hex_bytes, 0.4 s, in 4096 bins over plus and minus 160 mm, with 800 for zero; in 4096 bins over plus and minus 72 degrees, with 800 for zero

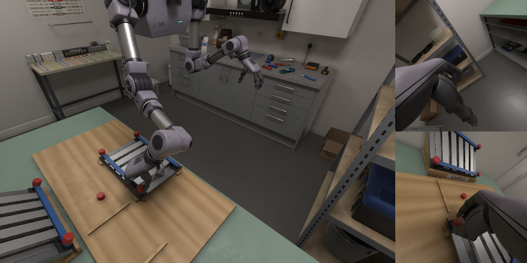R -192 562 423, 0 100 0, -100 0 0, 19, tips 15 30 124, 22 65 125, 5 64 126, -12 43 55, -28 40 51. L 295 421 1024, 0 100 0, -75 0 66, 96, tips 15 12 123, 26 -105 124, 5 -106 125, -16 -106 122, -40 -102 103. Base. Camera 634, 1 60 80, 100 -2 0

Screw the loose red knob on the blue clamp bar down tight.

8057F380B801804684C1E8007A9810801836803800845810800800800800800800800800800800800800000800800800800800800800800800800800800800800800800800800
